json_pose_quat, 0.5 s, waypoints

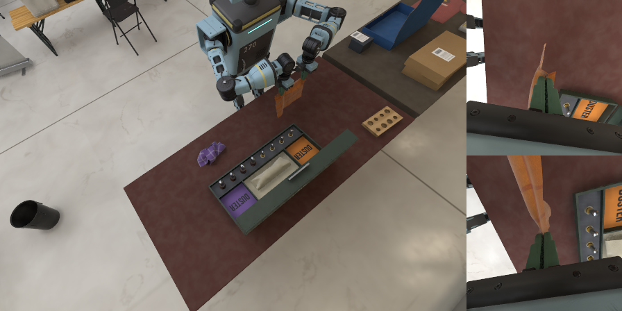R 430 -97 1051, 0 0 -100, 100 0 0, 2. L 429 77 1051, 0 0 -100, 100 0 0, 2. Base. Camera 1022 -785 2036, -41 21 -89, 60 79 -9
{"right": {"position": [0.430, -0.097, 1.051], "rotation": [0.002, -0.707, -0.707, 0.000], "gripper": 0.002}, "left": {"position": [0.429, 0.077, 1.051], "rotation": [0.000, 0.707, 0.707, -0.001], "gripper": 0.002}, "base": [0.000, 0.000, 0.000]}

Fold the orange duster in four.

{"right": {"position": [0.456, -0.099, 1.021], "rotation": [0.000, -0.708, -0.706, -0.002], "gripper": 0.000}, "left": {"position": [0.456, 0.080, 1.022], "rotation": [-0.002, 0.710, 0.704, 0.003], "gripper": 0.000}}
